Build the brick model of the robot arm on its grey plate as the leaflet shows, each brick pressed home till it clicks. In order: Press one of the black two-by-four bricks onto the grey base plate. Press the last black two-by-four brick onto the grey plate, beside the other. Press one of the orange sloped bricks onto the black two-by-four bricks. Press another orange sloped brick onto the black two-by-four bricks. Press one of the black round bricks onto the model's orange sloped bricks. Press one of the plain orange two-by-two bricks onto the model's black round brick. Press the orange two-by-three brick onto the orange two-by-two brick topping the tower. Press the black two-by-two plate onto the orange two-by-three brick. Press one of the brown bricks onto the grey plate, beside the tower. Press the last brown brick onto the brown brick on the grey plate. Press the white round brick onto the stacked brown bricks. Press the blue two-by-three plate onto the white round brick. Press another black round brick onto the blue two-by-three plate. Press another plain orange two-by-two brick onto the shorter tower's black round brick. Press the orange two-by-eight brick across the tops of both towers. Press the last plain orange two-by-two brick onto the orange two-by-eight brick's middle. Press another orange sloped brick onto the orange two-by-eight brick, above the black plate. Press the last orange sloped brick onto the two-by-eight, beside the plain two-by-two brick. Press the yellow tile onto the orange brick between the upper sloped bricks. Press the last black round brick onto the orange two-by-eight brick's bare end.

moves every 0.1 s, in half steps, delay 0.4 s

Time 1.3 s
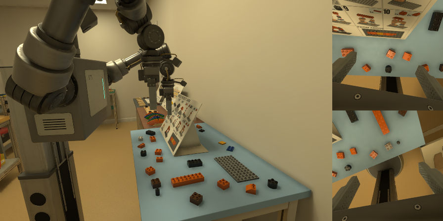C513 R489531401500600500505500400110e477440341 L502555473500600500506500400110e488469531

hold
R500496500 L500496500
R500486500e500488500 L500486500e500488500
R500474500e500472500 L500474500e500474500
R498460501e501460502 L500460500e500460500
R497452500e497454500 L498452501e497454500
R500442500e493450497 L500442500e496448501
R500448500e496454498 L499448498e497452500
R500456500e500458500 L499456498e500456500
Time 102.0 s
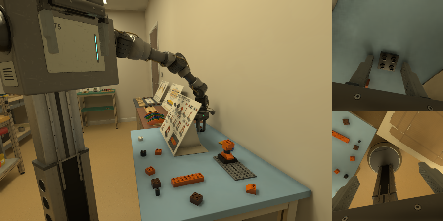C513 R455491352500600500447500415110e411400310 L558609547500600500422500437052e516492534

hold
hold
hold
hold
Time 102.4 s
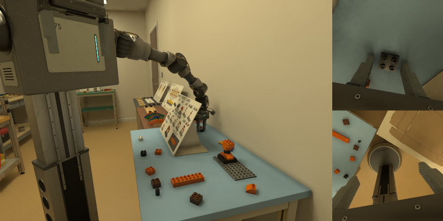C513 R455491352500600500447500415110e411400310 L558609547500600500422500437042e516492534

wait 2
L499482498
L499462498
L501438492
L503426476500502500500
L508430443500508500500
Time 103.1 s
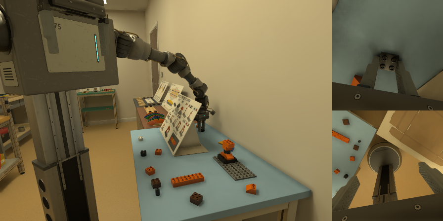C513 R455491352500600500447500415110e411400310 L558609547500600500422500437031e516493534

L514442412500512500500
L519456388500514500500
L520466383501514502500
L520474383500516503500e535492460
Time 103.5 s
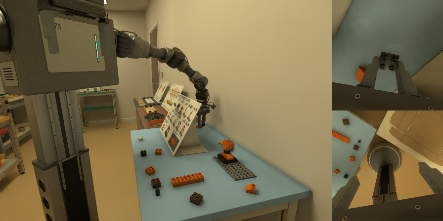C513 R455491352500600500447500415110e411400310 L558597544500600500422500438031e513484540

L520478383498518501500
L520480380500518500500
L518484380500518500500
L518484380500518500500
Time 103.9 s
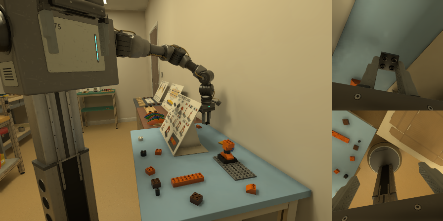C513 R455491352500600500447500415110e411400310 L562588522500600500416501446031e515480538

L516486378500518500500
L513484380500518500500e541496427
L510482380500518500500e541492419
L506478381500518500500
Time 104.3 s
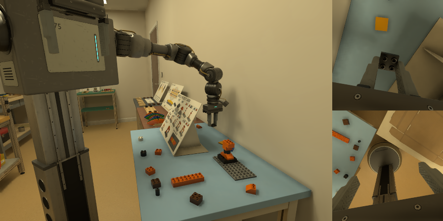C513 R455491352500600500447500415110e411400310 L566584499500600500410500457031e523480528

L503476380500516500500
L502476381500514500500
L500474382498512501500
L500476392
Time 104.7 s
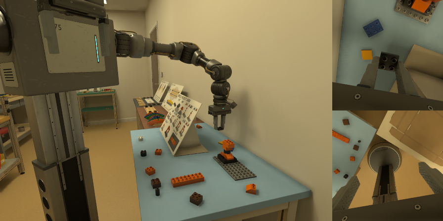C513 R455491352500600500447500415110e411400310 L568582477500600500406500467031e532479514

L498478411
L496484436
L498490460
L500496483
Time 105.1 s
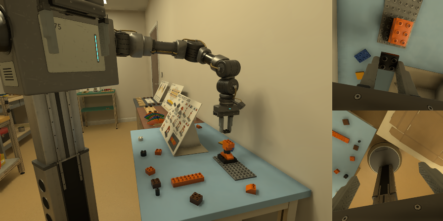C513 R455491352500600500447500415110e411400310 L569576450500600500403500478031e538478497

hold
hold
hold
hold
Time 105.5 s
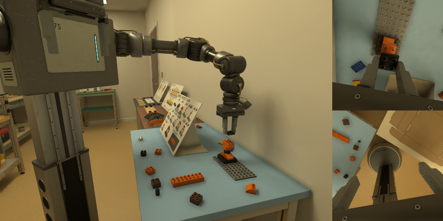C513 R455491352500600500447500415110e411400310 L569573439500600500403500478031e540478486

L499514498502502499500
L499528498
L498538501e501518487
L501536502e499512491
L500528500e500510490
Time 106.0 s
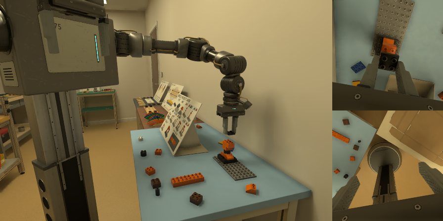C513 R455491352500600500447500415110e411400310 L569573438500600500403500478031e540478485

L499518498e500510493
L497512500e499508498
L498510501e500506497
L501508502e500506497
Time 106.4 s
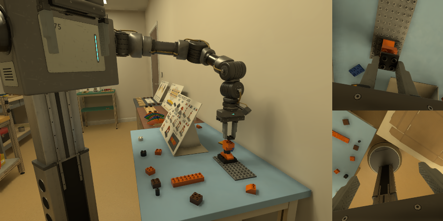C513 R455491352500600500447500415110e411400310 L569579438500600501402500479031e540481483

L501512502e499510498
L501516502
L501520502
L501522502
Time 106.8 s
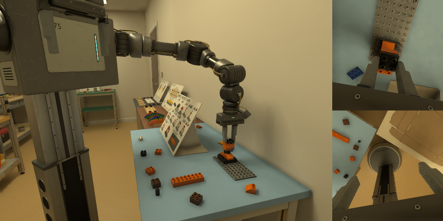C513 R455491352500600500447500415110e411400310 L569583438500600500402500479031e540482482

hold
L501518502
L501514502
L501510502
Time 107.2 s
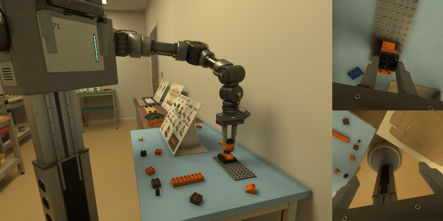C513 R454491352500600500447500415110e411400310 L569583438501600500402501479031e540483482

hold
L501508502
hold
hold
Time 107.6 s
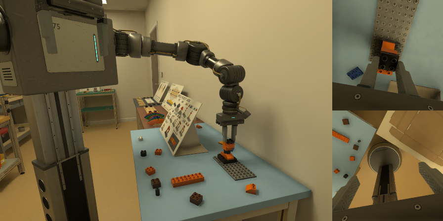C513 R455491352500600500447500415110e411400310 L569583438501600500402501479031e540483482

L501502502
L501496502
L501494502
L500492500
L497496500501500502500
L499502498
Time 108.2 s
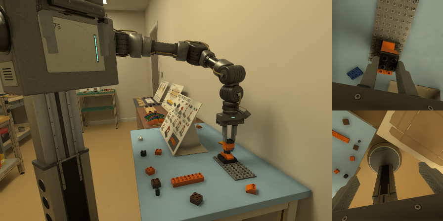C513 R455491352500600500447500415110e411400310 L569583438500600500402500479031e540483482

L499506498
L500508500
L500510500
L500512500
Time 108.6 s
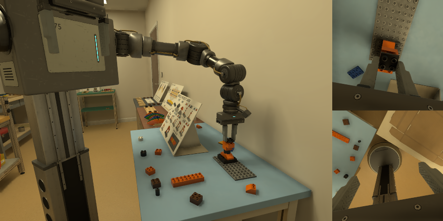C513 R455491352500600500447500415110e411400310 L569582438500600501402500479031e540482482

L501516502
L501520502
L501522502
hold
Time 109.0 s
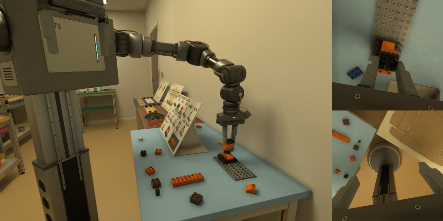C513 R455491352500600500447500415110e411400310 L569583438500600501402500478031e540483482

L500518503
L500514503
L501510502
hold
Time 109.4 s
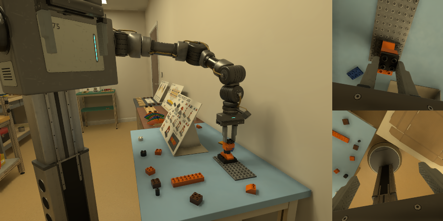C513 R454491352500600500447500415110e411400310 L569583438500600501402500478031e540483481

L501508502
hold
hold
L501502502
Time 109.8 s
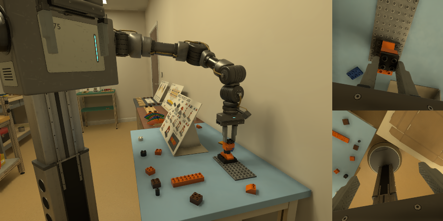C513 R455491352500600500447500415110e411400310 L569583438500600501402500478031e540483481

L501496502
L501494502
L501494502
L498498501
L498502501
L500506500
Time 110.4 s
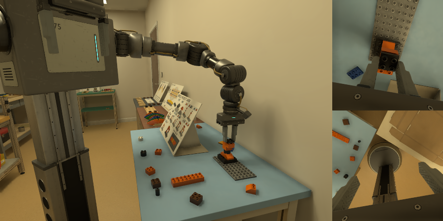C513 R455491352500600500447500415110e411400310 L569583438499600501402500479031e540483482

L500508500
L500508500
L500512500
L500516500
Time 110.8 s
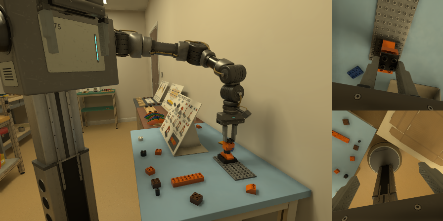C513 R455491352500600500447500415110e411400310 L569582439499600501402500479031e540483482

L500522500
hold
hold
L501518502500500503500
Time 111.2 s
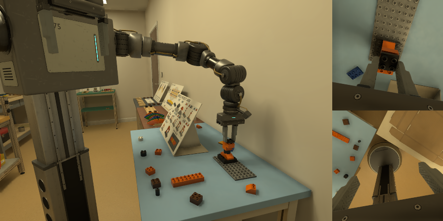C513 R455491352500600500447500415110e411400310 L569583439499600501402500478031e540483482

L500514503
L500512503
L500510500
hold
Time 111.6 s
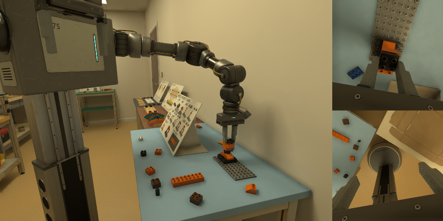C513 R454491352500600500447500415110e411400310 L569583438500600501402500478031e539484481

L500508500
hold
hold
L500502500
